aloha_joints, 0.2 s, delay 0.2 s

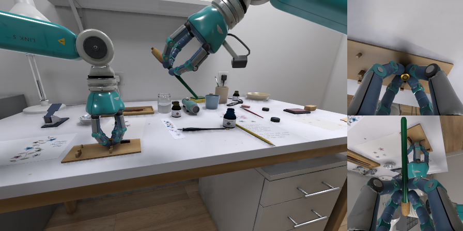R joints 76 30 -42 95 -96 70 126, 500 48 951, 12 73 -68, -62 59 52, 13, tips 0 -12 122, 12 0 122, 0 14 122, -13 0 123. L joints 82 54 -77 100 -92 81 53, 485 207 772, 0 0 -100, 99 -17 0, 8, tips 0 10 122, 11 0 121, 0 -11 122, -11 0 122. Torso joints 307. Base. Head 6 17. Camera 172 10 941, 95 10 -29, 11 -99 0
[1.424, 0.949, -1.342, 1.741, -1.603, 1.418, 0.919, 0.07, 0.000, 0.010, 0.122, 0.011, 0.000, 0.121, 0.000, -0.011, 0.122, -0.011, 0.000, 0.122, 1.330, 0.530, -0.731, 1.651, -1.676, 1.220, 2.196, 0.10, 0.000, -0.012, 0.122, 0.012, 0.000, 0.122, 0.000, 0.014, 0.122, -0.013, 0.000, 0.123, 0.307, 0.000, 0.000, 0.000, 0.106, 0.297]

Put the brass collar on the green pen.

[1.506, 1.022, -1.264, 1.725, -1.426, 1.444, 1.138, 0.00, 0.000, 0.000, 0.116, -0.002, 0.000, 0.113, 0.000, 0.003, 0.114, 0.003, 0.000, 0.114, 1.330, 0.530, -0.730, 1.652, -1.677, 1.220, 2.197, 0.00, 0.000, -0.004, 0.118, -0.001, 0.002, 0.116, -0.003, -0.001, 0.113, 0.003, 0.002, 0.114, 0.307, 0.000, 0.000, 0.001, 0.105, 0.298]
